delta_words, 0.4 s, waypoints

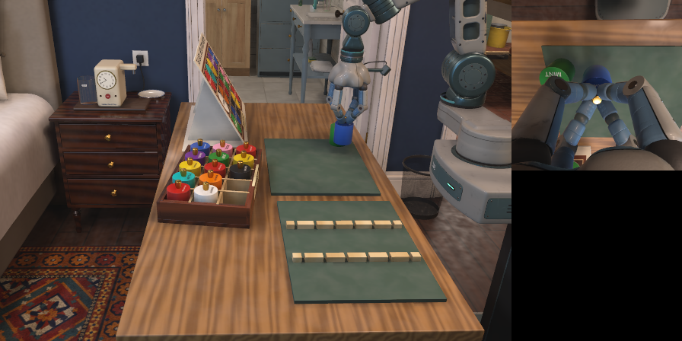R 261 466 1341, 0 100 0, -68 0 -73, 8, tips 0 -14 156, 14 0 156, 0 14 156, -14 0 156. Base. Camera 585, 1 43 90, 100 -2 0

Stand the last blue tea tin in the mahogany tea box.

R left 36 up 25 near 42 cw 1 close 8t500508495i487500492m500486492r514500492 B500500500
